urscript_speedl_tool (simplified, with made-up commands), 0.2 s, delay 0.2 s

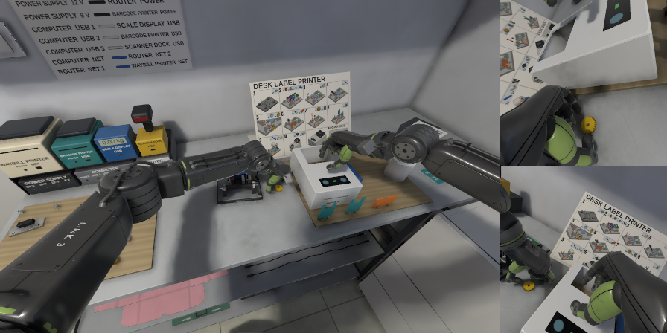R 227 409 456, -31 94 16, -32 -26 91, 17, tips 15 24 124, 15 69 125, 6 43 74, -10 41 67, -21 39 60. L 97 551 474, -1 100 -1, -72 -1 -70, 23, tips 17 -20 106, 16 -74 107, 6 -44 74, -10 -41 66, -21 -39 60. Base. Head 0 44. Camera 1380, 0 69 72, 100 0 0

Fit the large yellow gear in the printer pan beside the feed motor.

right: speedl(in_tool([0.000, 0.000, 0.000, 0.00, 0.00, 0.00]), a=5)
right: rq_move(212)
right: set_thumb([0.000, 0.000, 0.000])
right: set_index([0.000, 0.000, 0.000])
right: set_middle([0.000, 0.000, 0.000])
right: set_ring([0.000, 0.000, 0.000])
right: set_little([0.000, 0.000, 0.000])
left: speedl(in_tool([0.000, 0.000, 0.000, 0.00, 0.00, 0.00]), a=5)
left: rq_move(194)
left: set_thumb([0.000, 0.000, 0.000])
left: set_index([0.000, 0.000, 0.000])
left: set_middle([0.000, 0.000, 0.000])
left: set_ring([0.000, 0.000, 0.000])
left: set_little([0.000, 0.000, 0.000])
set_base([0.000, 0.000, 0.00])
set_head([0.00, 0.00])
